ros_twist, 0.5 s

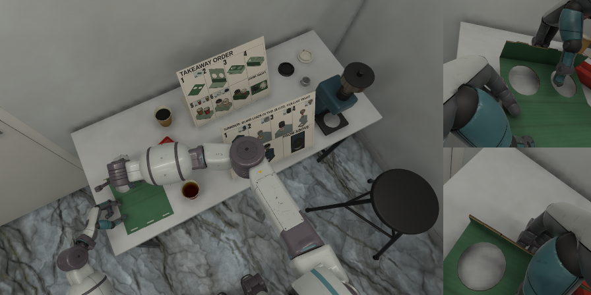R 799 137 834, -22 2 -98, 97 -10 -22, 75, tips 21 11 154, 30 106 155, 5 107 154. L 695 242 798, -5 -75 -66, -100 7 -2, 21, tips 27 -29 153, 25 -86 154, 8 -54 92. Base. Camera 335 -29 2030, 29 -19 -94, -52 -85 1

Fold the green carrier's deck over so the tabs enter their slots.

right_twist: {linear: {x: -0.078, y: 0.007, z: 0.065}, angular: {x: 0.01, y: 0.04, z: 0.00}}
right_gripper: {position: 0.072}
right_thumb: {thumb_x: 0.000, thumb_y: 0.000, thumb_z: 0.000}
right_index: {index_x: 0.000, index_y: -0.002, index_z: 0.000}
right_middle: {middle_x: 0.002, middle_y: -0.004, middle_z: -0.002}
left_twist: {linear: {x: 0.000, y: 0.000, z: 0.000}, angular: {x: 0.00, y: 0.00, z: 0.00}}
left_gripper: {position: 0.026}
left_thumb: {thumb_x: 0.000, thumb_y: 0.000, thumb_z: 0.000}
left_index: {index_x: 0.000, index_y: 0.000, index_z: 0.000}
left_middle: {middle_x: 0.000, middle_y: 0.000, middle_z: 0.000}
cmd_vel: {linear: {x: 0.000, y: 0.000}, angular: {z: 0.000}}
